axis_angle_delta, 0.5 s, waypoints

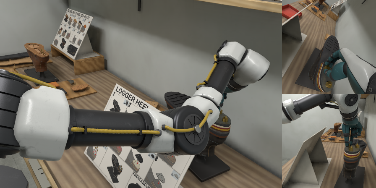R 490 -597 237, 0 0 -100, 89 46 0, 10, tips 16 34 124, 24 59 126, 6 60 125, -10 43 56, -22 42 51. Base. Camera -267 -396 658, 90 4 -44, 7 -100 4

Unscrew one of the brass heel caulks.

position: 0.1 0.0 0.0; rotation: 0.04 0.07 -1.00 4.2; gripper: 0.0; thumb: -0.2 0.7 -0.2; index: -0.1 -0.4 -0.2; middle: -0.1 -0.4 -0.1; ring: 0.0 0.0 0.0; little: 0.1 0.0 0.0
base: 0.0 0.0 0.0
